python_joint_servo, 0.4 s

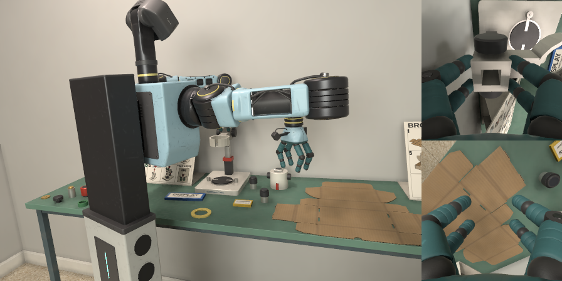R joints 114 82 -117 126 90 -85 -27, 377 -317 960, 0 0 -100, 34 94 0, 50, tips 19 -33 131, 19 33 131, -19 33 131, -19 -32 131. L joints 104 20 -101 65 104 -90 64, 574 114 1030, 0 1 -100, -94 -35 -1, 40, tips 19 27 130, 19 -29 130, -19 -29 131, -19 27 131. Torso joints 702. Base. Camera -527 -737 1262, 74 64 -20, 64 -76 -7
right.servo_j([1.993, 1.436, -2.042, 2.206, 1.579, -1.490, -0.470])
right.gripper.move(0.050)
right.move_thumb(0.019, -0.033, 0.131)
right.move_index(0.019, 0.033, 0.131)
right.move_middle(-0.019, 0.033, 0.131)
right.move_ring(-0.019, -0.032, 0.131)
left.servo_j([1.809, 0.345, -1.771, 1.132, 1.813, -1.564, 1.116])
left.gripper.move(0.040)
left.move_thumb(0.019, 0.027, 0.130)
left.move_index(0.019, -0.029, 0.130)
left.move_middle(-0.019, -0.029, 0.131)
left.move_ring(-0.019, 0.027, 0.131)
torso.move(0.702)
base.move(0.000, 0.000, 0.000)

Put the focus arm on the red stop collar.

right.move_ring(-0.019, -0.033, 0.131)
left.servo_j([1.778, 0.335, -1.771, 1.107, 1.814, -1.558, 1.092])
left.gripper.move(0.025)
left.move_thumb(0.019, 0.005, 0.123)
left.move_index(0.019, 0.006, 0.116)
left.move_middle(-0.019, 0.007, 0.116)
left.move_ring(-0.019, -0.007, 0.116)
base.move(0.000, 0.000, -0.001)
